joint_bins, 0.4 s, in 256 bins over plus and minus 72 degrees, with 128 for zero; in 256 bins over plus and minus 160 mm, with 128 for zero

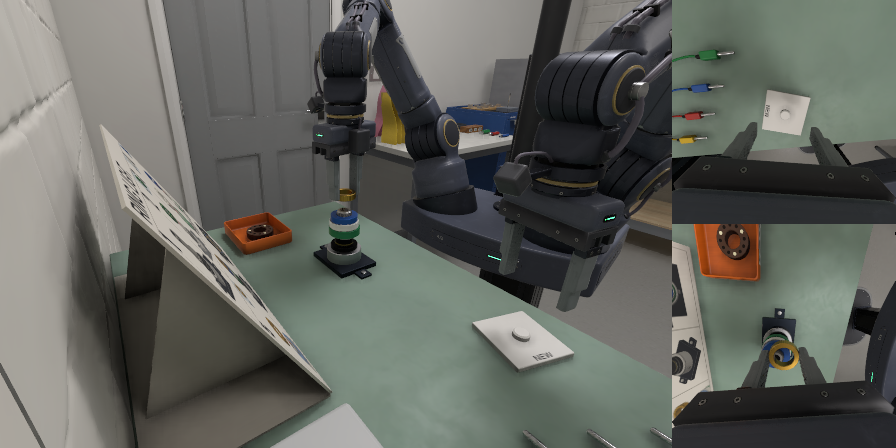R joints 1 26 26 96 -31 72 -53, 448 -133 1017, 0 0 -100, -100 1 0, 41. L joints -11 22 -4 102 -22 61 -2, 444 204 980, 0 1 -100, -35 -94 -1, 75. Torso joints 504. Base. Camera 875 302 1223, -62 -67 -41, -73 68 0

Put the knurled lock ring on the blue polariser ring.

125 134 128 124 126 128 131 82 128 128 128 128 128 128 128 174 128 128 128 128
